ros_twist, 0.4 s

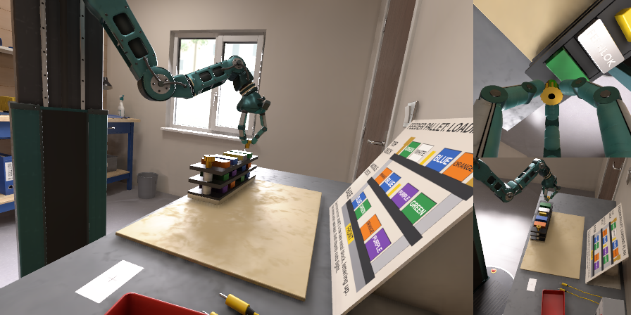R 233 473 152, 1 0 -100, -74 -67 0, 21, tips 0 -19 152, 16 9 152, -16 9 152. Base. Camera 799 -158 235, -69 71 -17, 70 71 10

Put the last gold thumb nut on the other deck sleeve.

twist: {linear: {x: -0.025, y: 0.015, z: -0.001}, angular: {x: -0.01, y: -0.01, z: 0.06}}
gripper: {position: 0.006}
thumb: {thumb_x: 0.000, thumb_y: 0.000, thumb_z: 0.000}
index: {index_x: 0.000, index_y: 0.000, index_z: 0.000}
middle: {middle_x: 0.000, middle_y: 0.000, middle_z: 0.000}
cmd_vel: {linear: {x: 0.000, y: 0.000}, angular: {z: 0.000}}
